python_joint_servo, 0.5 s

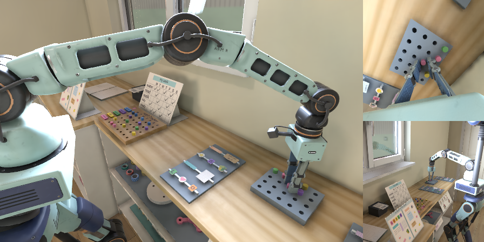R joints 7 75 -20 46 22 62 4, 687 -171 802, 1 0 -100, 46 89 0, 24. Torso joints 381. Base. Camera 204 -481 1281, 33 82 -48, 92 -38 -2
arm.servo_j([0.121, 1.306, -0.352, 0.803, 0.392, 1.074, 0.065])
arm.gripper.move(0.024)
torso.move(0.381)
base.move(0.000, 0.000, 0.000)

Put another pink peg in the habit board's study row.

arm.servo_j([0.126, 1.308, -0.349, 0.797, 0.394, 1.079, 0.062])
arm.gripper.move(0.008)
